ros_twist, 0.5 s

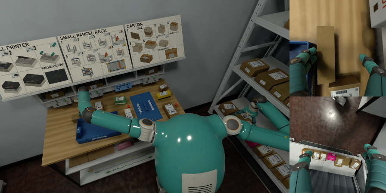R 199 -520 71, 0 0 -100, 87 50 0, 126, tips 0 -75 146, 12 74 147, -12 74 147. L 469 729 83, 6 37 -93, 99 9 10, 109, tips 0 64 145, 12 -62 147, -12 -63 146. Base. Camera -365 265 1084, 67 -5 -74, -11 -99 -3

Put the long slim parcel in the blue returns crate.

right_twist: {linear: {x: 0.000, y: 0.000, z: 0.000}, angular: {x: 0.00, y: 0.00, z: 0.00}}
right_gripper: {position: 0.126}
right_thumb: {thumb_x: 0.000, thumb_y: 0.000, thumb_z: 0.000}
right_index: {index_x: 0.000, index_y: 0.000, index_z: 0.000}
right_middle: {middle_x: 0.000, middle_y: 0.000, middle_z: 0.000}
left_twist: {linear: {x: 0.001, y: 0.000, z: -0.006}, angular: {x: -0.01, y: 0.05, z: 0.02}}
left_gripper: {position: 0.110}
left_thumb: {thumb_x: 0.000, thumb_y: 0.000, thumb_z: 0.000}
left_index: {index_x: 0.000, index_y: 0.000, index_z: 0.000}
left_middle: {middle_x: 0.000, middle_y: 0.000, middle_z: 0.000}
cmd_vel: {linear: {x: 0.000, y: 0.000}, angular: {z: 0.000}}
